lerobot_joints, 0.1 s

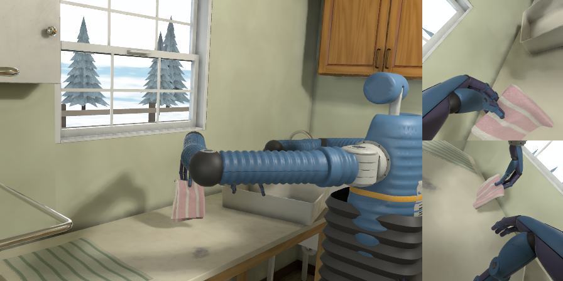R joints 80 27 -85 121 49 -79 66, 572 96 170, 0 0 -100, 87 50 0, 116, tips 15 -27 139, 23 111 142, 6 111 142, -11 112 138. L joints 90 61 -89 106 79 -54 18, 747 316 210, 0 0 -100, -87 49 0, 6, tips 15 -32 144, 24 -54 143, 6 -52 142, -11 -51 138. Torso joints 447. Camera -521 1585 703, 66 -73 -16, -73 -68 5
{"right_j1.pos": 80.1, "right_j2.pos": 26.7, "right_j3.pos": -84.7, "right_j4.pos": 121.4, "right_j5.pos": 48.9, "right_j6.pos": -78.9, "right_j7.pos": 65.8, "right_grip.pos": 100, "right_thumb_x.pos": 15.4, "right_thumb_y.pos": -26.7, "right_thumb_z.pos": 138.6, "right_index_x.pos": 22.7, "right_index_y.pos": 110.8, "right_index_z.pos": 142.1, "right_middle_x.pos": 5.9, "right_middle_y.pos": 111.5, "right_middle_z.pos": 142.2, "right_ring_x.pos": -11.0, "right_ring_y.pos": 111.6, "right_ring_z.pos": 137.5, "left_j1.pos": 89.8, "left_j2.pos": 61.1, "left_j3.pos": -89.5, "left_j4.pos": 105.6, "left_j5.pos": 78.5, "left_j6.pos": -54.5, "left_j7.pos": 18.4, "left_grip.pos": 5, "left_thumb_x.pos": 14.9, "left_thumb_y.pos": -32.3, "left_thumb_z.pos": 143.8, "left_index_x.pos": 23.8, "left_index_y.pos": -54.5, "left_index_z.pos": 142.6, "left_middle_x.pos": 6.2, "left_middle_y.pos": -52.4, "left_middle_z.pos": 141.6, "left_ring_x.pos": -10.9, "left_ring_y.pos": -50.5, "left_ring_z.pos": 137.8, "t1.pos": 447.3}

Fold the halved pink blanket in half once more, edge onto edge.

{"right_j1.pos": 80.1, "right_j2.pos": 26.7, "right_j3.pos": -84.7, "right_j4.pos": 121.4, "right_j5.pos": 49.0, "right_j6.pos": -78.9, "right_j7.pos": 65.8, "right_grip.pos": 100, "right_thumb_x.pos": 15.4, "right_thumb_y.pos": -25.8, "right_thumb_z.pos": 139.3, "right_index_x.pos": 23.0, "right_index_y.pos": 111.3, "right_index_z.pos": 142.0, "right_middle_x.pos": 6.0, "right_middle_y.pos": 111.2, "right_middle_z.pos": 142.1, "right_ring_x.pos": -11.0, "right_ring_y.pos": 111.7, "right_ring_z.pos": 137.5, "left_j1.pos": 89.9, "left_j2.pos": 61.1, "left_j3.pos": -89.5, "left_j4.pos": 105.6, "left_j5.pos": 78.5, "left_j6.pos": -54.5, "left_j7.pos": 18.4, "left_grip.pos": 0, "left_thumb_x.pos": 16.5, "left_thumb_y.pos": -55.3, "left_thumb_z.pos": 140.9, "left_index_x.pos": 21.0, "left_index_y.pos": -41.9, "left_index_z.pos": 137.3, "left_middle_x.pos": 5.9, "left_middle_y.pos": -46.5, "left_middle_z.pos": 139.4, "left_ring_x.pos": -10.6, "left_ring_y.pos": -47.0, "left_ring_z.pos": 136.2, "t1.pos": 447.3}
